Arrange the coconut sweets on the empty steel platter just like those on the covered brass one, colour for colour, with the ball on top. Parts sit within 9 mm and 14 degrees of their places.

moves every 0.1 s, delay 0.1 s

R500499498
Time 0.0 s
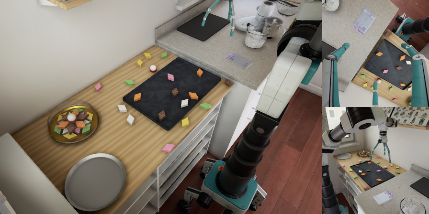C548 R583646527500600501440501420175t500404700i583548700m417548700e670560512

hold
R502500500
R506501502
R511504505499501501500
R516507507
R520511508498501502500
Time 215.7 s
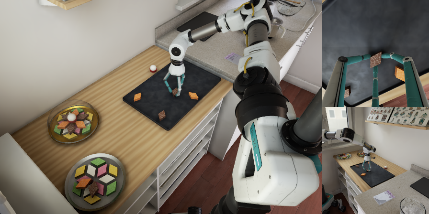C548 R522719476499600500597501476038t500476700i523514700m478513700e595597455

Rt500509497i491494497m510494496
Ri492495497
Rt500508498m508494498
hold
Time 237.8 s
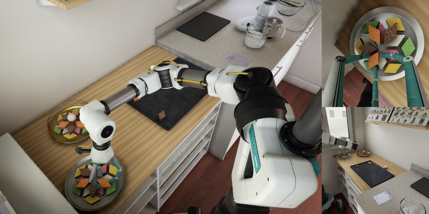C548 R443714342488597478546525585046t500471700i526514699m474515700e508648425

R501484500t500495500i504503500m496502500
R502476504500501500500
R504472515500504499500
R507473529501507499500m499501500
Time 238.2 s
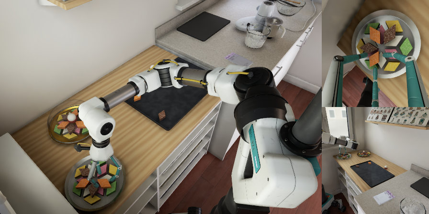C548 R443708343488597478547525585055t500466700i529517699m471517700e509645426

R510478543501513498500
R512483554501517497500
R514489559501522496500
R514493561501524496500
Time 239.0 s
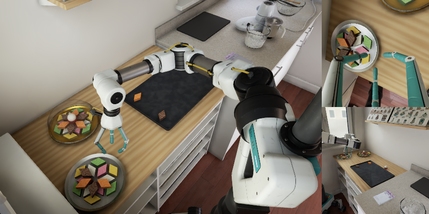C548 R450702377487598485580520557056t500466700i529517699m470517700e528636444

R515499559502527496500
R514499560502527496500
R513499560501527496500
R513499561501526495500
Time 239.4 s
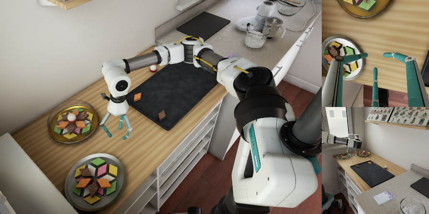C548 R455702396487599490593515532056t500466700i529517699m470517700e538632450

R513499561501526495500
R513498561502526495500
R513498561502527496500
R514498561502527496500
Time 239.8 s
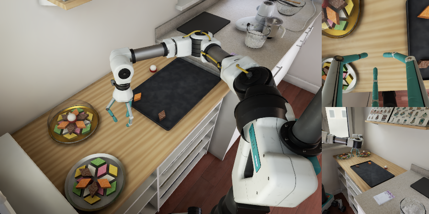C548 R459702415490599494599510505056t500466700i529517699m470517700e547628454

R514498561502527496500
R513498561502527496500
R512497560502526496500
R511497560502526496500
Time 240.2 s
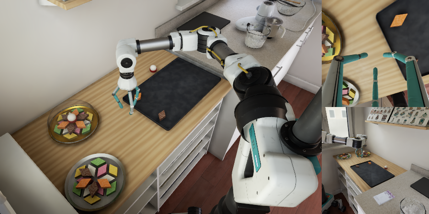C548 R463702435494600498597506477056t500466700i529517699m470517700e554625456

R511497559501526495500
R512500559501526496500
R512508558501521496500
R511517555501515498500
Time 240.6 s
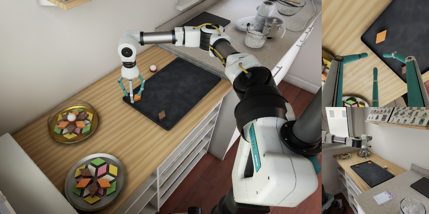C548 R466703454498600499588502452056t500466700i529517699m470517700e556623456

R510525545
R507529534
R505529520
R503527510
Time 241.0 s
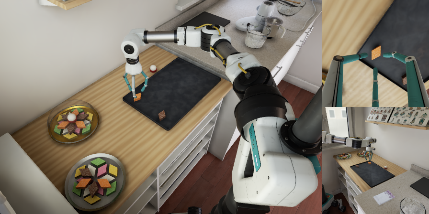C548 R469711466499600500584501446056t500466700i529517699m470517700e557625456

R502523503501500500500
R502519500
R501513499e496503498
R501508499
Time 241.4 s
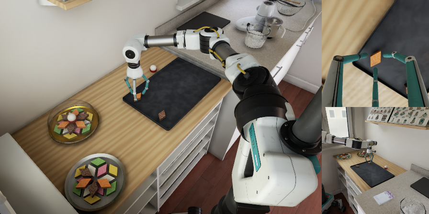C548 R469718467499600500584501446056t500466700i529517699m470517700e556627456

hold
R501501498
hold
hold
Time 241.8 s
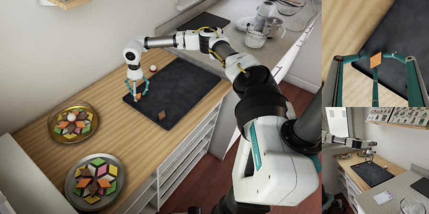C548 R469719467499600500584501446056t500466700i529517699m470517700e556627455

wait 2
R502498499t500503500i498499500m503498500
Rt500505500i496498500m505497500
Rt500505500i496498500
R502499498t500505500i496497500m505497500
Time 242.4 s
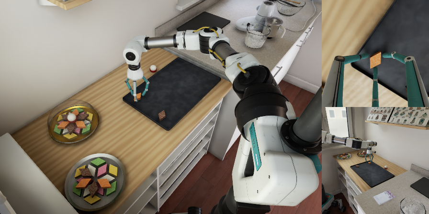C548 R469719467499600500584501446047t500471700i526516699m475515700e556627456

Rt500505500i496497500m505497500
Rt500505500i496498500m505497500
Rt500505500i496498500m505497500
R501498499t500501499i500499500m501499499
Rt500505499i495496499m506496498
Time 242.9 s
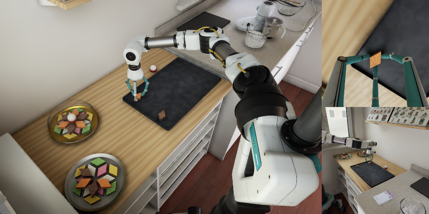C548 R469719467499600500584501446038t500475700i522513700m479513700e556627456

Rt500508498i491494498m510494497
Ri491495497m509494497
hold
Ri493495498
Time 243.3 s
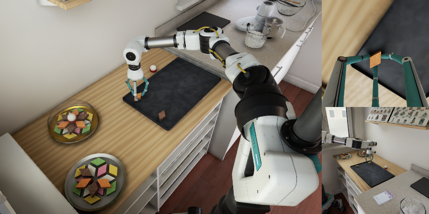C548 R469719467499600500584501446035t500475700i521513699m480512699e556627456

Ri495494498m507494498
Rm506494498
hold
hold
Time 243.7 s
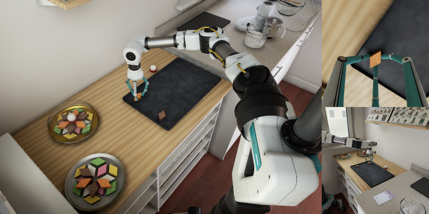C548 R469719467499600500584501446035t500475700i520513699m481512699e556627456

R501496498
R501492498
R501484497
R500476495i496493498
R497469486501499500500
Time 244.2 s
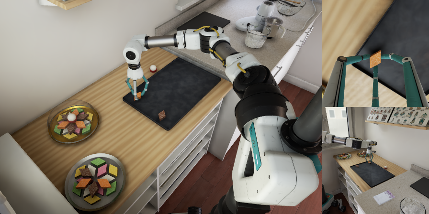C548 R469716467499600500584501446035t500475700i521513699m481512699e557625456

R494464475501498501500
R489463461501496501500
R486464451500495502500t500508498m505493499
R484474444500492502500
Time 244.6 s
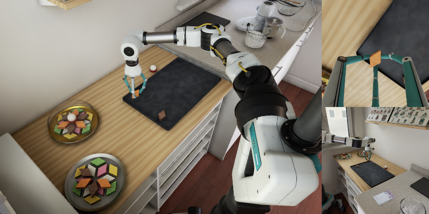C548 R466706458498600501586503448035t500475700i521512699m481512699e556623456

R483484439501490503500
R482493436501489504500
R481498434501488504500
R480499433500488504500
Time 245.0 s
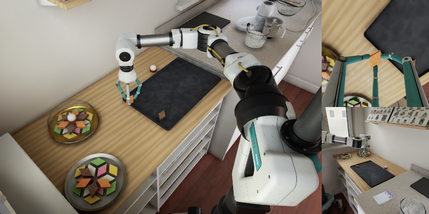C548 R460702439494600502591506458035t500475700i521512699m481512700e551626455

R480499433501488504500
R479499433501488505500e472511490
R479499434501488505500
R480498434501488505500i496494499m504493498
